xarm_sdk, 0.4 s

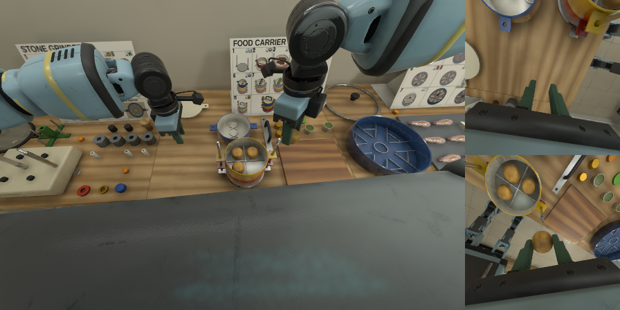R 369 -176 249, -14 -14 -98, 71 -71 0, 38. L 470 133 147, 0 0 -100, -100 5 0, 27. Base. Head -6 60. Camera 148 -7 557, 49 -5 -87, -10 -99 0
right.set_servo_cartesian([368.7, -175.8, 249.2, 179.9, 11.4, 45.1])
right.set_gripper_position(294)
left.set_servo_cartesian([470.0, 133.1, 146.7, -179.9, 0.1, -92.7])
left.set_gripper_position(212)
base.move(0.0, 0.0, 0.0)
head.move(-5.8, 60.2)

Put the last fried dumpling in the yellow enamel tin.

right.set_servo_cartesian([368.4, -109.0, 229.1, 180.0, 11.2, 45.1])
right.set_gripper_position(288)
left.set_servo_cartesian([469.8, 132.8, 147.0, -179.9, 0.1, -92.7])
base.move(0.0, 0.2, 0.0)
head.move(-5.7, 60.2)
